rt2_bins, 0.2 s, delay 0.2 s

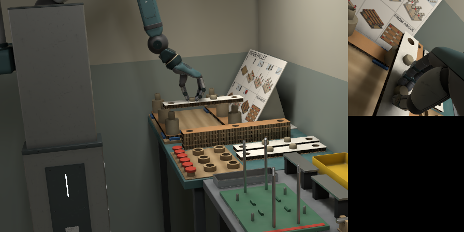R -23 -483 148, 0 0 -100, -20 -98 0, 17, tips 15 30 124, 21 62 125, 4 63 125. Base. Camera -1824 -103 563, 95 -16 -25, -18 -98 -6

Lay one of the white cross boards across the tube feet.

0 129 127 117 128 128 128 249 128 128 128 128 128 128 128 128 128 128 128 128
